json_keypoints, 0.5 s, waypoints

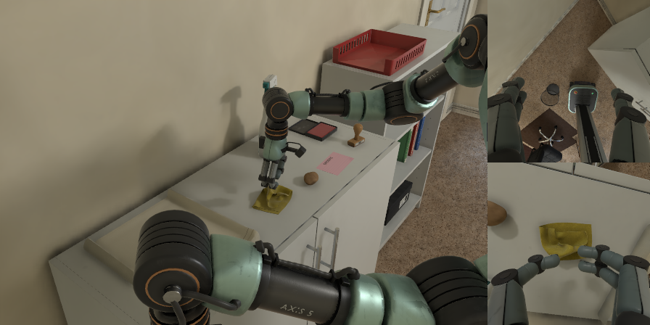R 436 -484 69, 0 0 -100, 51 86 0, 24, tips 0 -21 129, 12 20 131, -12 20 130. L 657 237 247, 0 0 -100, 0 -100 0, 126, tips 0 75 145, 12 -74 147, -12 -74 147. Camera 624 555 778, -8 -85 -52, -99 10 0
{"right": {"points": [436.1, -483.8, 188.7, 425.0, -502.9, 68.7, 447.5, -465.2, 68.7], "thumb": [0.0, -20.8, 129.4], "index": [11.5, 20.0, 130.9], "middle": [-11.5, 20.4, 130.4]}, "left": {"points": [657.2, 236.6, 366.5, 656.8, 163.9, 246.4, 657.0, 310.0, 246.7], "thumb": [0.0, 75.2, 145.4], "index": [11.5, -74.1, 146.5], "middle": [-11.5, -74.1, 146.5]}}

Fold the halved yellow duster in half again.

{"right": {"points": [387.3, -479.8, 156.2, 401.0, -516.2, 40.9, 416.6, -479.5, 38.2], "thumb": [0.0, -19.7, 128.9], "index": [11.5, 18.3, 131.5], "middle": [-11.5, 20.0, 130.1]}, "left": {"points": [656.1, 236.4, 367.0, 655.8, 163.6, 246.9, 656.0, 309.7, 247.2]}}
